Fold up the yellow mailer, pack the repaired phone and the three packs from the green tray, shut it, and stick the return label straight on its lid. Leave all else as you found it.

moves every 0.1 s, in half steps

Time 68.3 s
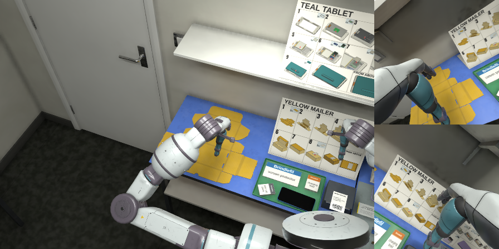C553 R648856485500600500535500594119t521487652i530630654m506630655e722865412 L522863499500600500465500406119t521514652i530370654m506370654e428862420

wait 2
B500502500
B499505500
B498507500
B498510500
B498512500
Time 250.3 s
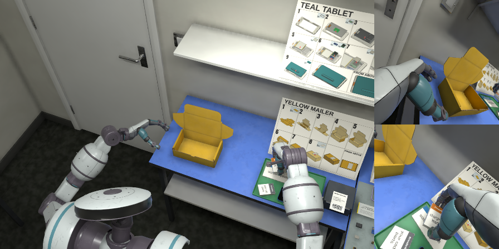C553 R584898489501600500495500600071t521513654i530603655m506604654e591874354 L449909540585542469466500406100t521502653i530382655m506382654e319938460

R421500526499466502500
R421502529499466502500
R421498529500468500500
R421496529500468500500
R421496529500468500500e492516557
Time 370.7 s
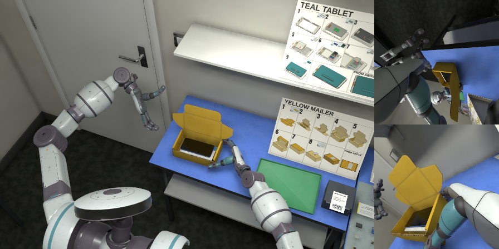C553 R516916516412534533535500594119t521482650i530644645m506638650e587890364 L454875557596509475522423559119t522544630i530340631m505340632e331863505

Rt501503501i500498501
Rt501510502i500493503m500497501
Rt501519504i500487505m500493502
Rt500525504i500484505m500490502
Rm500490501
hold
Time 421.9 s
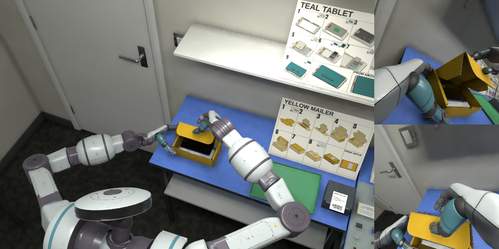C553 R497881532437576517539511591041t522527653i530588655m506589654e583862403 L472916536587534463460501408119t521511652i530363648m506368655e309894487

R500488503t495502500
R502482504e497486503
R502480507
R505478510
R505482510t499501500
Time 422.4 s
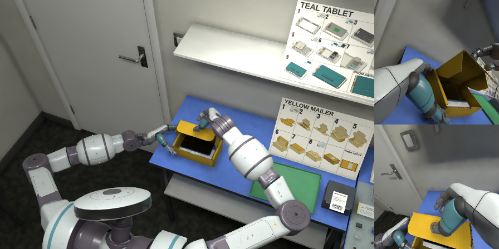C553 R497876533437576517539511591039t519528653i530588655m506589654e582859404 L472916536587534463460501408119t521511652i530363648m506368655e310893487

R507478514
R504478511t500501500
R502480504t501500500
R498486496t501499500
R496486489
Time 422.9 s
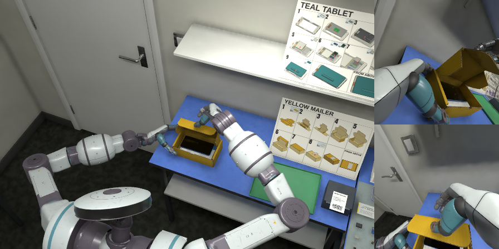C553 R498872535438576517539511591038t520530653i530588655m506589654e582858406 L472916536586534463460501408119t521511652i530363648m506368655e310893487

R495488488t501498500
R497490492
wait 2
Rt501500500
hold
R500504503
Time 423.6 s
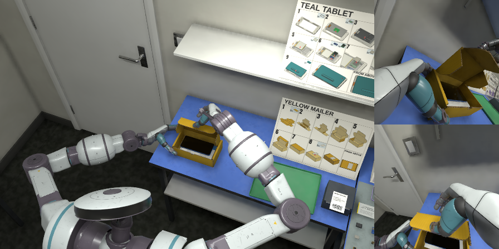C553 R497870533438576518539511591040t521528653i530588655m506589654e582857405 L472916536586534463460501408119t522511652i530363648m506368655e310893487

R502508504
R499516502501500498500
R497522495504500498500
R496528489504500498500t499500500e509508484
R498528487507500498500
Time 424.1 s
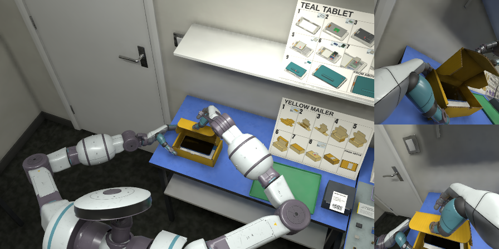C553 R497874532438576519539509592040t522528653i530588655m506589654e583859404 L472916536587534463460501408119t522511652i530363648m506368655e310893487

R498530490508500497500
R495528493508500497500t498500500
R497530495
R498526496
R501520498t498500500
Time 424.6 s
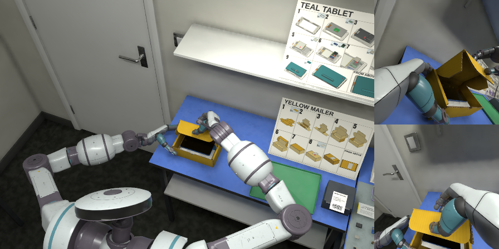C553 R496880530440576522539504592041t522527653i530588655m506589654e584862401 L472916536587534463460501408119t522511652i530363648m506368655e309894487

R498518499
R498518496501500498500t497501500
R498518490504500498500
R498518487504500498500
R496518486504500498500
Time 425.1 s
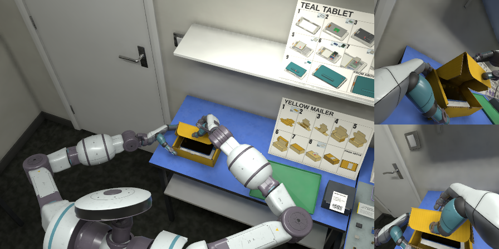C553 R495883529440576524539502592041t522527654i530588655m506589655e585864399 L472916536587534463460501408119t522511652i530363648m506368655e309894487

R496516489507500495500
R495516488511500494500e506506481
R495518485514500493500m500498500
R493520483515500495500m499497500
R493520486512500495500t497501499m499495499
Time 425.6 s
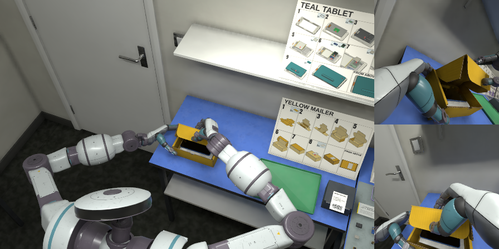C553 R494886526444576532539491592042t522528654i530588655m506592655e586866394 L472916536587534463460501408119t522511652i530363648m506368655e309893487

Lt501487502i499517505
Rt497501499m499493499
R498512499t498501500m500496499
Rt500504499i500497499m500497499
R500510500496500502500t500508499i500494499m500496499
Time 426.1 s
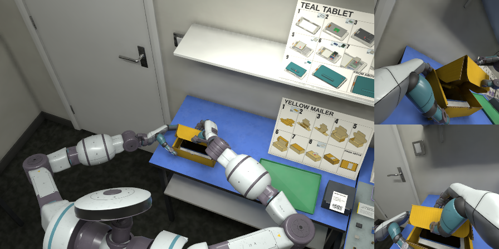C553 R494886525445576534539487591042t522529653i530589654m506593655e586867393 L472916536586534463460501408119t522511652i529364648m506368655e309893487

R502502507488500505500t500508499m500495499
R504494517482500508500t500509499i500493499m500494499
R506488521478500510500
R505482518479500508500t500506499
R504474511485500505500t500503500i500499500m500498500e494474519
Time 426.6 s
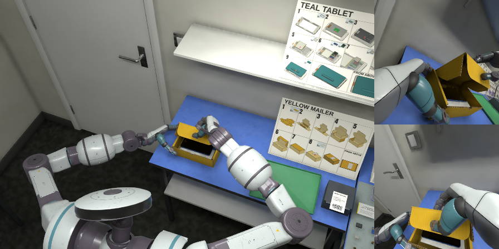C553 R495883528440576523539504592034t522533653i530584654m506590654e585864398 L472916536586534463460501408119t522511652i529364648m506368655e309893487

R502470504492500503500t499501500
R502472501t499499500i500501500
R502482501497500500500t499500500m500498500 Lt499486502i501516505
R505484504t499499500
R506482505497500500500
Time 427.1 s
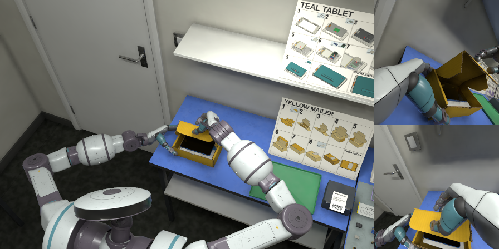C553 R496878529439577520539507592034t522532653i530585654m506588654e584860400 L472916536586534463460501408119t523511652i530364648m506368655e310893487

R503482505t499497500i500503500
R502480504499500502500
R499484504499500502500t499495500
R500484506
R502484507t499496500
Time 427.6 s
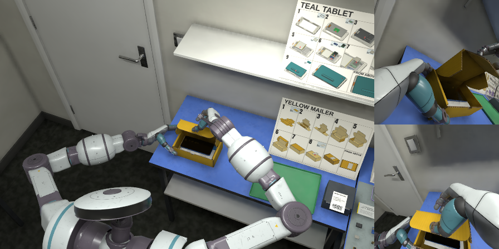C553 R496873530438576519539508592040t521528653i530587654m506588654e583858402 L472916536586534463460500408119t523511652i530364648m506368655e310893487

R503482508t500498501i500501501
R503482508499500502500
R503484505t500501500
R503490503 Lt498486502
hold
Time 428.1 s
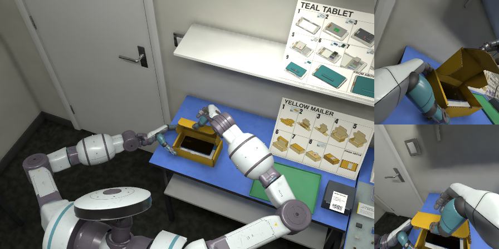C553 R497869531438576519539509592041t521527653i530588655m506588654e583857404 L472916536586534463460500408119t522511652i530364648m506368655e310893487

hold
hold
R529498491504498501500t500503500i500497500m500497500e512498471
R558494479507496504500t500504499i500496499m500499500
R576492471509496505500t500501500i500498500
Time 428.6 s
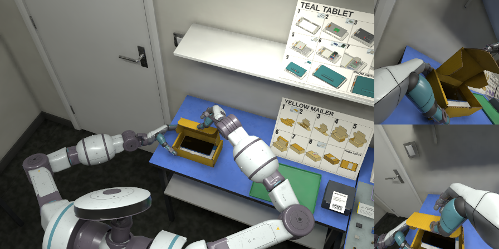C553 R504869529437575520537507593035t521530653i530585654m506586654e585857398 L472916536586534463460500408119t522511652i530364649m506368655e310893487

R573494471510494506500t500501500i500498500
R564504479510494506500t500506499i500495499m500498499
R557516486512494508500t500500501i500499500m500499500e515518444
R556522488512494508500t500501500i500499500
R557524486513492509500t500498501i500503501
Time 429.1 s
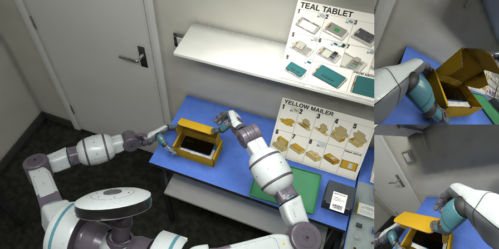C553 R519871524431569524532500595033t522532653i530583655m506586654e589861383 L472916536586534463460501408119t522511652i530364649m506368655e309893487

R556520488515492508500t500499500i500502500
R550524491515494508500
R532532494512494508500
R515546495512492508500e501524474
R503552497512492508500
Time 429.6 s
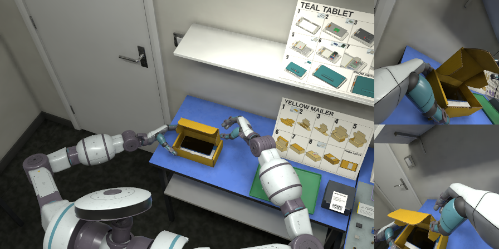C553 R527879523426562526526490596035t522530653i530585654m506586654e590868374 L472916536586534463460500408119t522511652i530364649m506368655e309893487

R501552498513494509500
R500552497513494509500
R501548496512494508500
R503532497507496504500
hold
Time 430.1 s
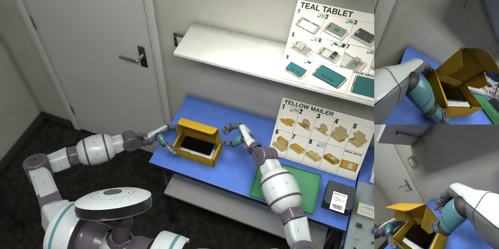C553 R527889522421555528522483596035t522530653i530585654m506586654e590876370 L472916536586534463460500408119t522511652i530364649m506368655e310893487

hold
hold
hold
R492500506497500503500
R484500512493500505500
R480498517490498505500
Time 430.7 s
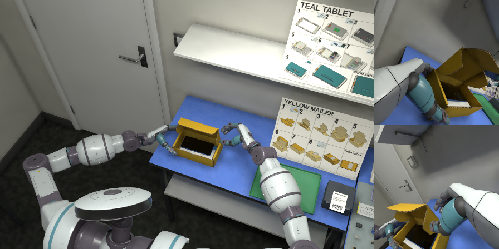C553 R526889523420554527523485596035t522530653i530585654m506586654e589876372 L472916536586534463460500408119t522511652i530364649m506368655e310893487

R483498517490500502500
R482498511
R481498507e499490513
R478500507500500500500
R476500509
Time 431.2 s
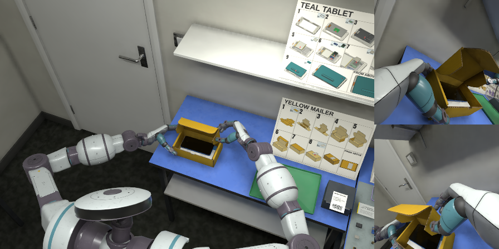C553 R521888526420555525523490597035t521530653i530585654m506586654e589875377 L472916536586534463460500408119t522511652i530364649m506368655e310893487

R479504500506500500500
R484504491511500496500
R489508482517500493500
R492506482518500492500t500501500
R492508482518500492500
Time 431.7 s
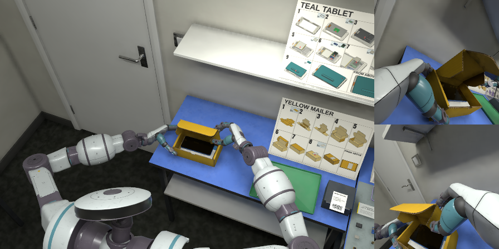C553 R517889524422555530522479595035t521531653i530586655m506586654e589876374 L472916536586534463460500408119t521511652i530366649m506369655e309893487

R495510482521500492500i500499500m500499500
R492516479525500490500
R490518478526500488500i500498500m499499500
R492516485518500492500m499498500e502508480
Rt501500500i500497500
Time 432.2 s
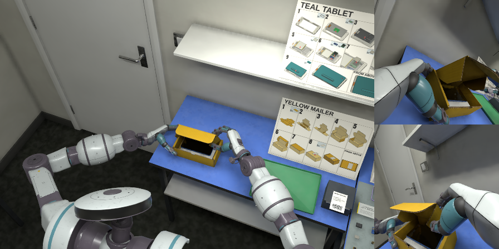C553 R516892520427555541520460589036t521531653i530588655m506587655e589879367 L472916535586534463460500408119t521511652i530366649m506369655e309893487

hold
R498506499499498502500i500495499
Rm500497499
Rt500499500i500495499
R497504500i499494499m501496499
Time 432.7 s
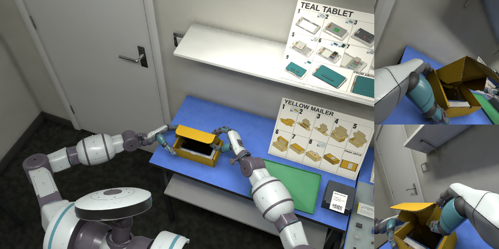C553 R516892520427554541519459589036t522531653i530587655m505586655e589879367 L472916535586534462460500408119t521511652i530367649m506369655e309893487

R502500504492498503500 Lt501485502i500513504
R511494512481498507500
R517488517475498510500i500495499
R520488517475498510500t500501500i500496499
R515492513479498508500
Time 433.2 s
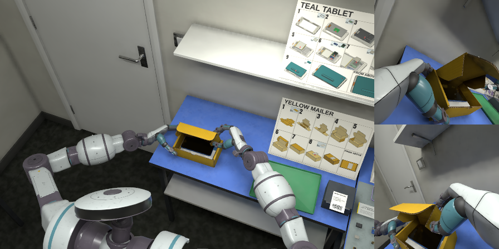C553 R518890522423555532520473594034t521530653i530584654m506584654e589878371 L472916535586534462460501408119t522511652i530366649m506369655e310893487

R514490512481500507500
R508492509486500504500t500501500m500501500
R505496504493500502500i500499500m500502501
Rt500501500
Ri501501500m500501500
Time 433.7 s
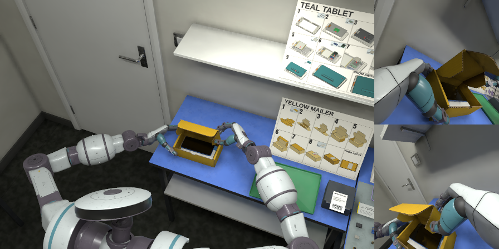C553 R520889524421555526520483596033t521530653i529583654m506585655e589877374 L472916535586534462460501408119t522511652i530366649m506369655e310893487

Rt500501500
R500500500i500501500 Lt500491502i500510503m499513501
Ri500501500 Lt500497501i500503502m500504501
Lt499500500i500499500m500499500
Lt500499500i500499499
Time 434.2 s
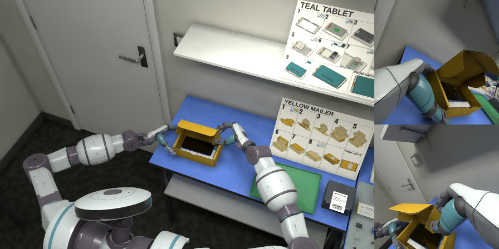C553 R520889524421555527520483596033t521531653i530585654m506585654e589877374 L472916536586534463460500408119t521514651i530364649m506368655e310893487

Lt501499501i500500499m500499499
Li500500499m500499499
Lt501501500i500497498m500497498
Rt501500500 Lt501504499i500490494m500493495
Lt501510494i500486490m500490492
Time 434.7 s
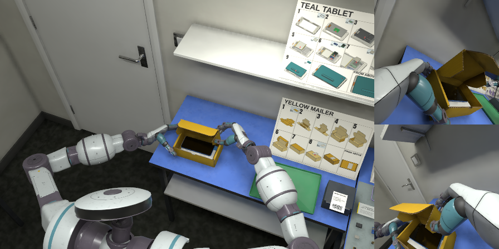C553 R520889524421555527520483596033t521531653i530585654m506585654e589877374 L472916536586534463460500408119t521518650i530358645m506363652e309893487

Ri499500500 Lt501515491i500485489m500490492
Lt499513491i500490492
Lt497505496i500495497m500498499
Rt500499500 Lt499499499i500499500
Lt501497501i500501502
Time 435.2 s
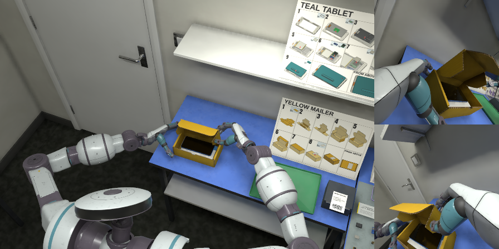C553 R520889524421555527520483596034t522531653i529585654m506585654e589877374 L472916536586534463460500408119t520529643i530346636m506355646e310893487

Li500502502
Ri501500500 Li500503503
Ri501500501 Li500503503
Li500503503
Li500503502
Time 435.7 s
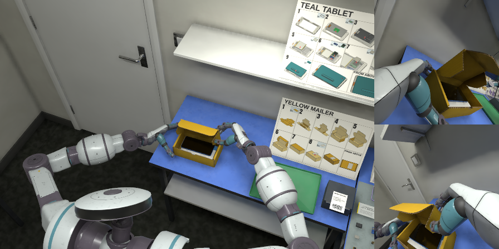C553 R520889524421555527520483596034t521530653i530585655m506585654e589877374 L472916536586534463460500408119t522528643i530350641m506356646e309893487

Ri500500499 Li500503502
Li500503502
Li500503502
Li500503502
L493498502i500503502
L488496505i500502502
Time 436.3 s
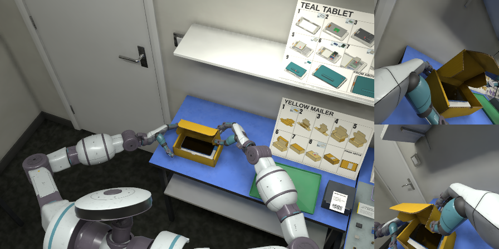C553 R520889524421555527520483596034t521530653i530586654m506585654e589877374 L471916536586534463460500408119t522528643i530355644m506356646e309893487

L479496508
L474494509
L467490513
L461486517
L459486520
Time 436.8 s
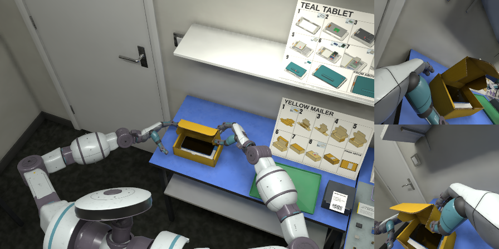C553 R520889524421555527520483596035t521530653i530586654m506585654e589877374 L464914539586534463460500408119t522528643i530356645m506356646e305892484

Rt500501500 L462486519
L475490513
L490496505
hold
hold
L500490503503502503500t500499501i500502501m500502501e502490504
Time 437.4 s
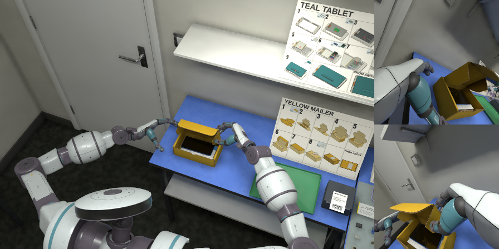C553 R520889524421555527520483596034t521531653i530586654m506585654e589877374 L459912541586534463460500408119t522528643i530356645m506356646e302893482

L500478506506504502500t500495503i500506504m500506504
L501470511509504505500t500492505i500509506m500509506
L501474511509504505500t500490507i500511507m500511507
Rt500499500 L501470514509506505500t500492505i500511506m500511505
Ri499499500 L499472513507506504500t500494503i500511504m500512502
